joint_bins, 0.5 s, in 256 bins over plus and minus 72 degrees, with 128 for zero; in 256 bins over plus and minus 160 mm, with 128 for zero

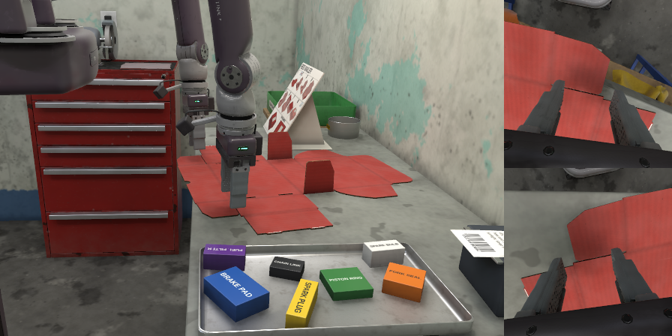R joints 0 29 61 81 34 10 -33, 375 -165 41, 1 10 -100, 0 100 10, 56. L joints 4 31 58 83 45 10 -49, 375 185 41, 2 -12 -99, 1 99 -12, 56. Torso joints 879. Base. Camera 163 -927 358, 29 90 -32, 95 -30 3

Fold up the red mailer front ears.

130 126 146 115 139 126 115 151 132 123 151 111 139 130 113 151 128 128 128 128
